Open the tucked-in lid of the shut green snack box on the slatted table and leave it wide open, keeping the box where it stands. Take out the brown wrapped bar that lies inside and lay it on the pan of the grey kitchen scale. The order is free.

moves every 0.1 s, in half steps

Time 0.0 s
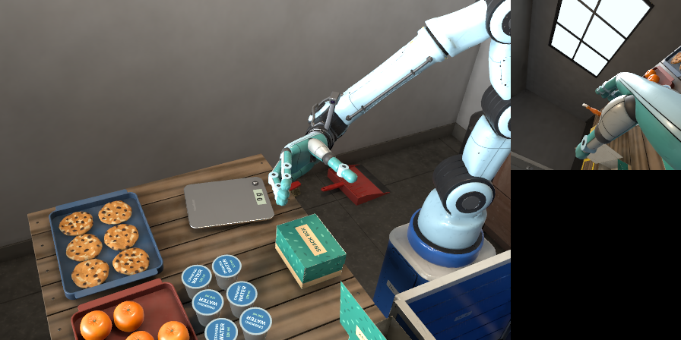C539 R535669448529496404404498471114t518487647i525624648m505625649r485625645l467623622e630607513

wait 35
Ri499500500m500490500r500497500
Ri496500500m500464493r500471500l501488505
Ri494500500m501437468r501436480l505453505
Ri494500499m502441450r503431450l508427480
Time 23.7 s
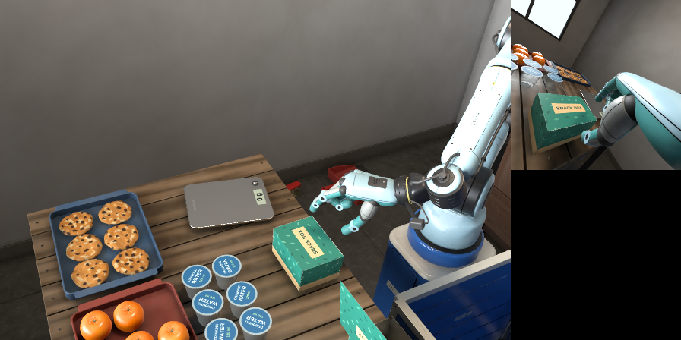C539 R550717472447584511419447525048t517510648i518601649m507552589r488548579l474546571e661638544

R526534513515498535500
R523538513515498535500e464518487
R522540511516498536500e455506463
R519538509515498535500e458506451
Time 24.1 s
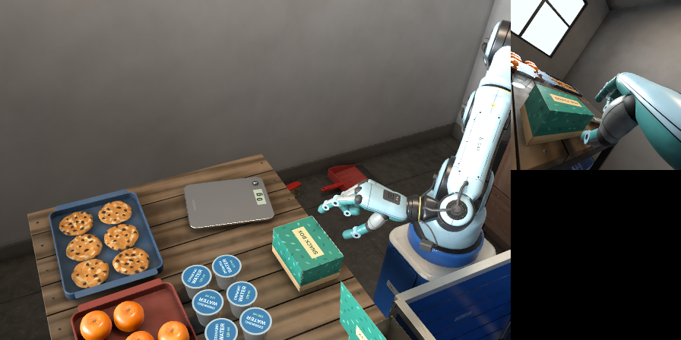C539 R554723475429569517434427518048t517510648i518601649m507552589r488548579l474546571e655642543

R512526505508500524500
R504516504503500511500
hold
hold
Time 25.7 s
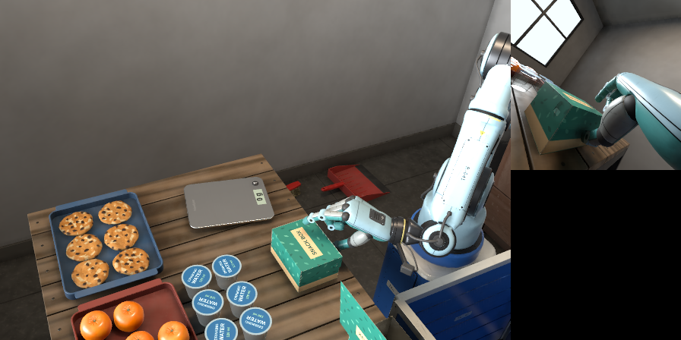C539 R544728470423560519441420515048t518510648i518601649m507552589r488548579l474546571e647641525

R506462502
R506454502
R504446501
R497436497
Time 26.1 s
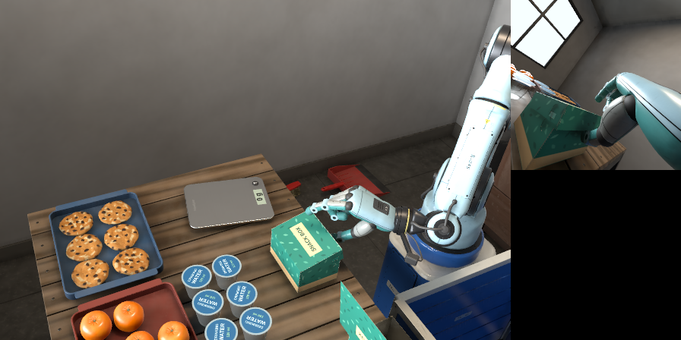C539 R545720471422560519442420514049t518510648i518601649m507552589r488548579l474546571e650638530

R490428494
R481424491
R472426486
R462430482
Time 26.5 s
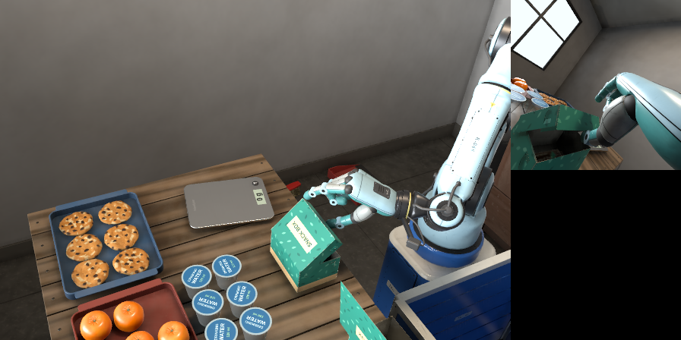C539 R543708470423560519441420515048t518510648i518601649m507552589r488548579l474546571e653635534

R455436479
R448444475
R442452472
R436462470
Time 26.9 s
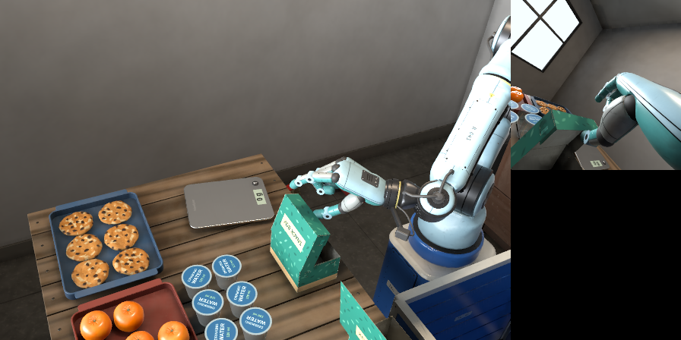C539 R532695465423561519441421515048t518510648i518601649m507552589r488548579l474546571e652633530

R433470467
R430482464
R430492464
R434502468
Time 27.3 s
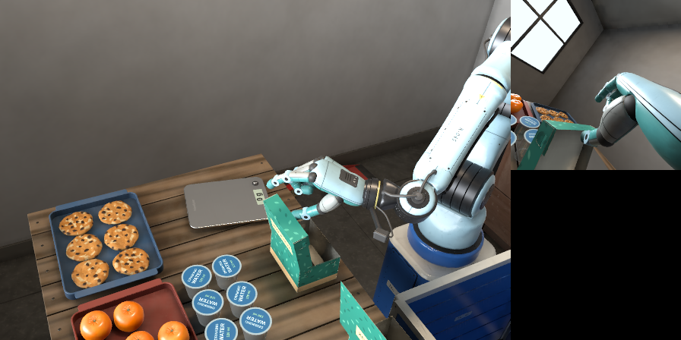C539 R520691458423561519441421515048t518510648i518601649m507552589r488548579l474546571e646631520

R449506476
R491504492498500496500
R533500508495502488500
R553498518490502475500
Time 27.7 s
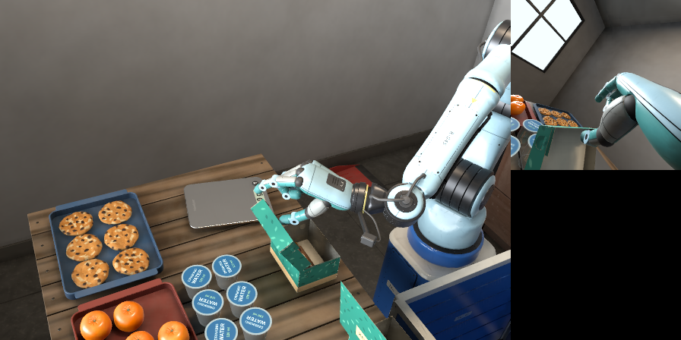C539 R516692456425563519439422516048t518510648i518601649m507552589r488548579l474546571e644630517

R552500520485502465500
R544508517485504460500
R541516515485504457500
R533528511485504457500
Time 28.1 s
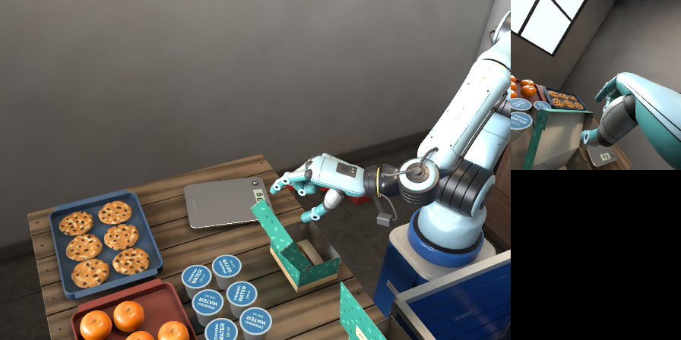C539 R525694459439578515425437523048t518510648i518601649m507552589r488548579l474546571e650626525

R527534508483504456500
R520540507485504457500
R517540507485506457500
R516544506485506457500
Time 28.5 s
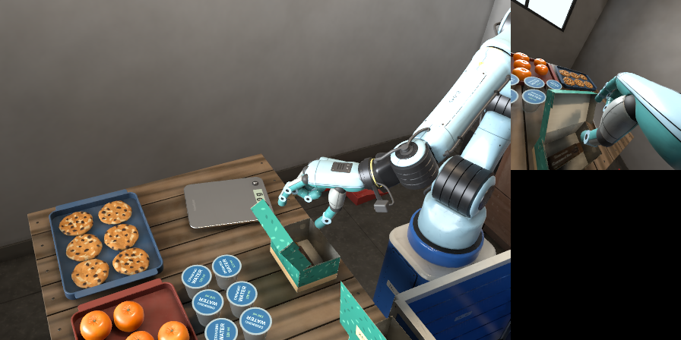C539 R531701461463592507412462530048t518510648i518601649m507552589r488548579l474546571e652623525

R516544506485504457500
R514544505485504457500
R513542506485504460500
R509528502490502472500
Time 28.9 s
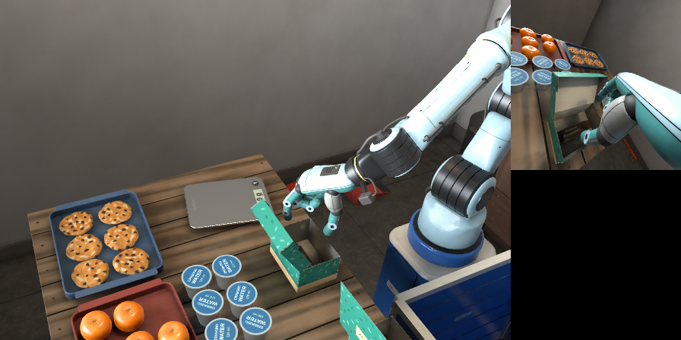C539 R535711462492600497407493535048t518510648i518601649m507552589r488548579l474546571e649619521

R504512501
R501502501498500496500
hold
hold
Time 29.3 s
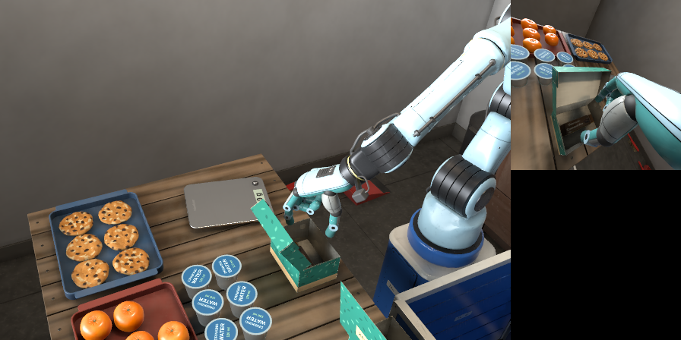C539 R536712462498600495407500536048t518510648i518601649m507552589r488548579l474546571e649618519

R497530497
R496560496
R496584496
R499588499
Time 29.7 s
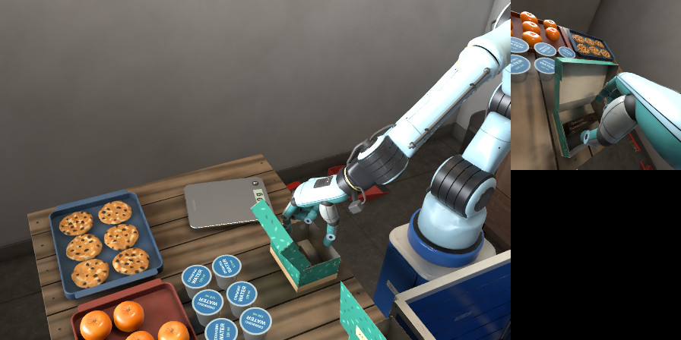C539 R535721461498600495407500536048t518510648i518601649m507552589r488548579l474546571e645619517

R499586499
R500578500
R500564500
R501552501
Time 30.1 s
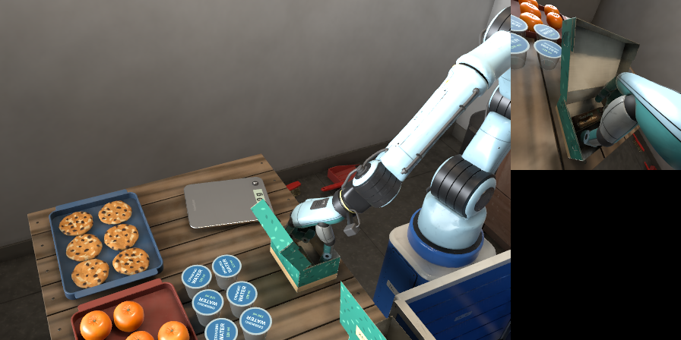C539 R535736461498600495407500536048t518510648i518601649m507552589r488548579l474546571e640622513

R500538500
R500528500
R500516500
hold
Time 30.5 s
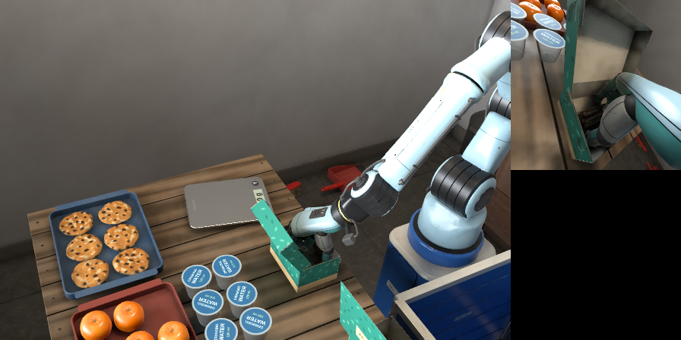C539 R535742461498600495407500536048t518510648i518601649m507552589r488548579l474546571e638624512

hold
R500500500t500501500i500498500
Rt500504500i500495500
Ri500495500
Rt500504500i500495500
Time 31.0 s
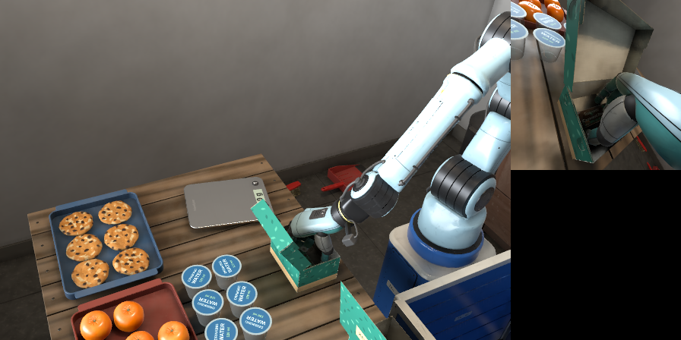C539 R535742461498600495407500536044t518513648i518597649m507552589r488548579l474546571e638624512

Rt500504500i500495500
Rt500504500i500495500
Rt500504500i500495500
Rt500504500i500495500
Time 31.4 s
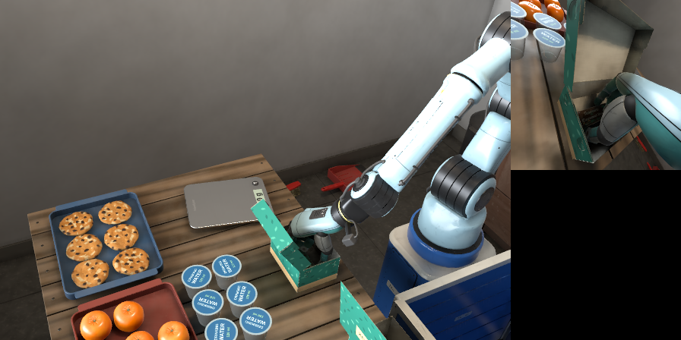C539 R535742461498600495407500536036t518518648i518590649m507552589r488548579l474546571e638624512

Rt500504500i500495500
Rt500504500i500495500
Rt500504500i500495500
Rt500505500i500495500
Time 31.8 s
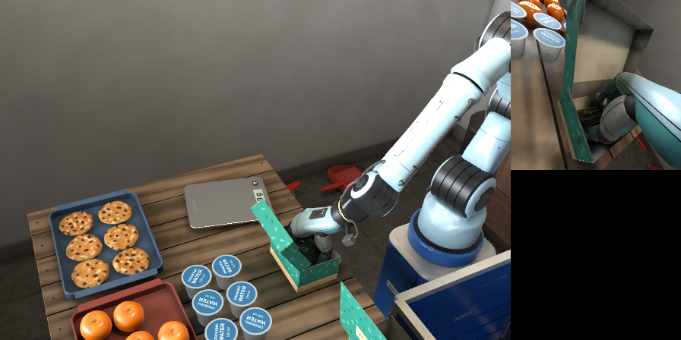C539 R535742461498600495407500536030t518521648i518586649m507552589r488548579l474546571e638624512

Rt500501500i499499500
Rt500506499i500495499m500500499r500500499l501500499
Rt501511498i501489498m500500496r500500497l501500497
Rt501516497i502485497r500500496
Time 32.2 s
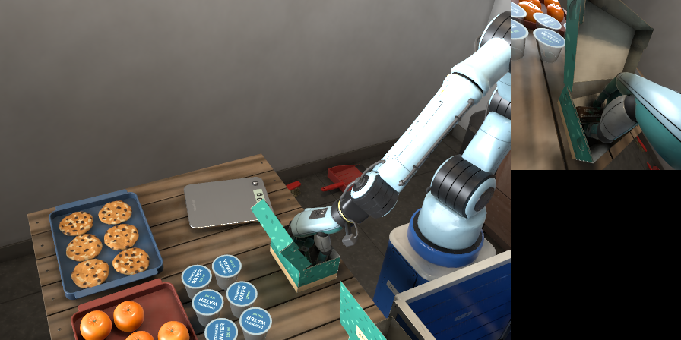C539 R535742461498600495407500536020t518528647i519580648m507552586r488548577l475547569e638624512

Rm500500496l501500497
Rt500513497i501487497m500500496r500500496l501501497
R500498500l501501497
R500486500500496500500t501513498i501487497m500500496r500500497l500501497
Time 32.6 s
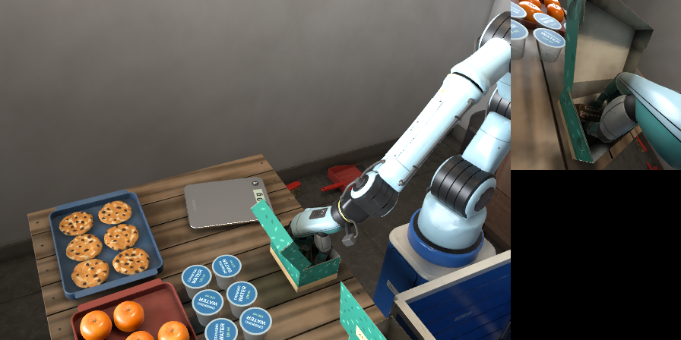C539 R535742461498600495407500535017t518530647i518578648m507552581r488547573l475547566e638624512

R500470500500490500500t501514497i502486496m500500496r500501497l500500497
R500448500500480500500r500501497l500500497
R500434500500472500500t501515496i502485496m500500497r500501497l500501497
R501418501500478500500t501515497m500501497r500501497
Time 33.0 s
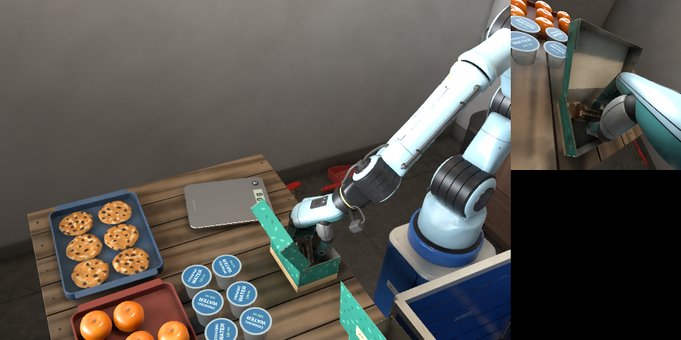C539 R535734461498600495403500525017t518530647i519578648m507552578r489548569l475548562e643621515

R506406502500486500500
R516404506m500501498r499502498l500501499
R525414511
R519444509
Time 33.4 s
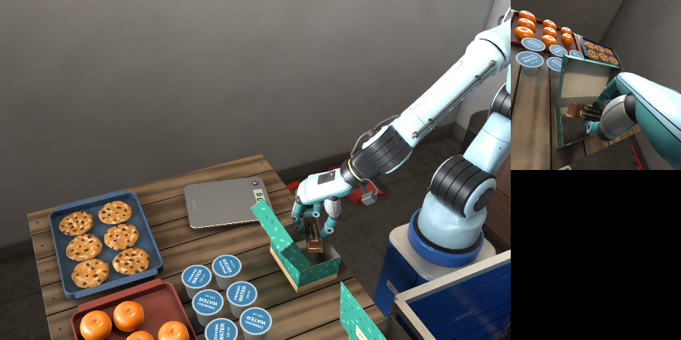C539 R538717462498600495402499519017t519530648i518578649m507553575r488550567l474549561e651618521

R509474505
hold
R500498500
hold
R499500504
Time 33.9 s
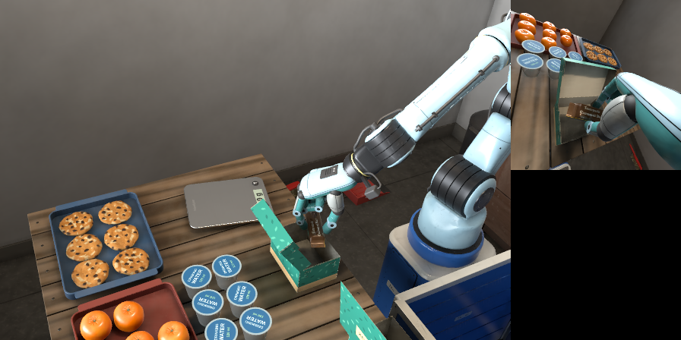C539 R539714463499600495402500519017t519530648i518578649m507553575r488550567l474549561e653617522

R489502530
R478502564
R467504594
R460506609
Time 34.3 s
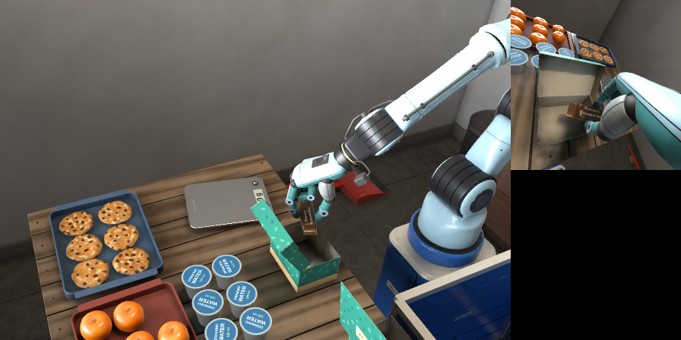C539 R534715475499600494402500519017t519530648i518578649m507553575r488550567l474549561e656617521

R454506615
R449506615
R434510604
R419516591t499515496m500501500r500501499
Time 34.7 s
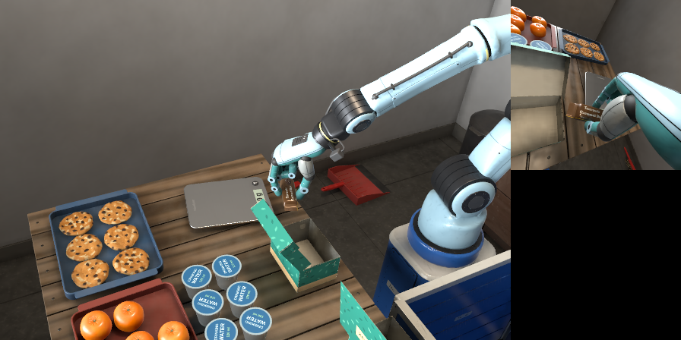C539 R524716495499600494402500519017t519530648i518578649m507553575r488550567l474549561e654615516

R402522571
R390524555
R383528541
R383532532
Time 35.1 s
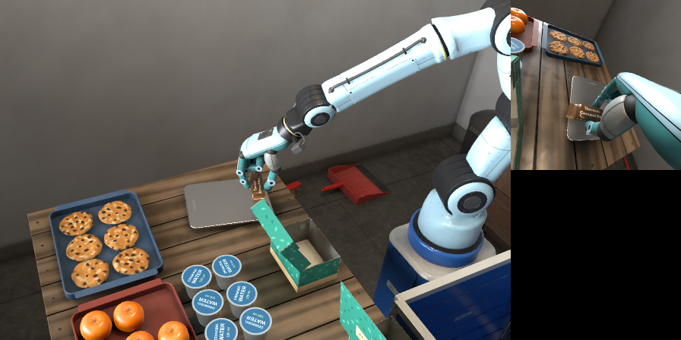C539 R504721505500600494402501519018t517530648i518578649m507554574r488551566l474549561e634613512

R391540526
R403548521
R426554517
R448554510
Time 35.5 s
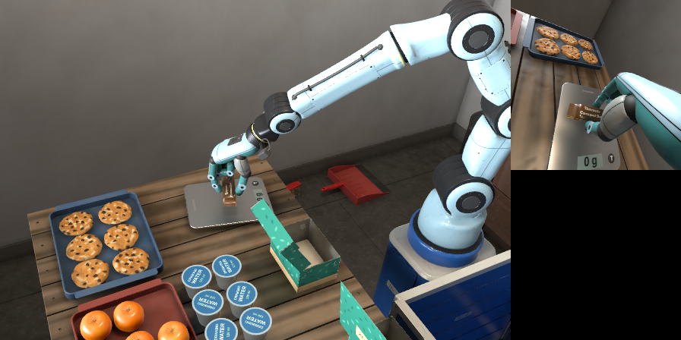C539 R488728509500600495402501519018t517530648i518578649m507554574r488551566l474549561e613617512

R466548505
R479540503
R489526501
hold
